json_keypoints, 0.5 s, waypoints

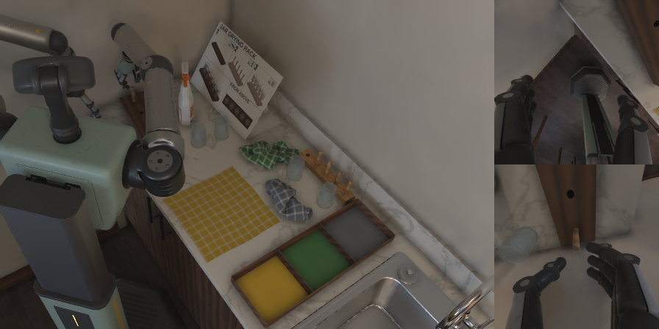R 692 128 1049, 21 18 -96, -64 77 0, 33, tips 0 -25 145, 23 23 147, 0 25 147, -23 23 146. L 432 222 1094, 0 0 -100, 0 -100 0, 126, tips 0 76 145, 23 -74 147, 0 -74 147, -23 -74 147. Base. Camera -668 -554 2320, 64 9 -76, 22 -97 8
{"right": {"points": [666.6, 106.9, 1164.5, 709.0, 107.9, 1049.2, 675.4, 148.3, 1049.1], "thumb": [0.0, -25.5, 144.7], "index": [23.0, 23.0, 146.5], "middle": [0.0, 24.8, 146.9], "ring": [-23.0, 22.9, 146.4]}, "left": {"points": [432.3, 222.0, 1214.3, 432.1, 148.8, 1094.4, 432.1, 294.9, 1094.2], "thumb": [0.0, 75.7, 144.9], "index": [23.0, -74.1, 146.5], "middle": [0.0, -74.1, 146.5], "ring": [-23.0, -74.1, 146.5]}, "base": [0.0, 0.0, 0.000]}

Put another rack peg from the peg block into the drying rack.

{"right": {"points": [647.7, 84.7, 1171.1, 689.7, 86.0, 1055.7, 656.5, 125.8, 1055.7], "thumb": [0.0, -25.3, 144.6], "index": [23.0, 23.4, 146.5], "middle": [0.0, 23.7, 146.9], "ring": [-23.0, 23.3, 146.4]}, "left": {"points": [432.4, 222.9, 1214.0, 432.3, 149.8, 1094.1, 432.3, 295.9, 1094.0]}}
